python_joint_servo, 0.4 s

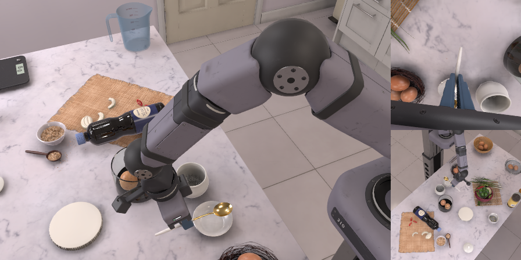R joints 31 49 96 -10 49 -22, 372 -231 54, -26 1 -97, -4 -100 0, 6. Torso joints 910. Camera 520 163 809, -27 -63 -73, -92 40 0
arm.servo_j([0.546, 0.847, 1.684, -0.172, 0.849, -0.377])
arm.gripper.move(0.006)
torso.move(0.910)

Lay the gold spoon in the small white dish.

arm.servo_j([0.549, 0.858, 1.677, -0.173, 0.844, -0.377])
arm.gripper.move(0.000)
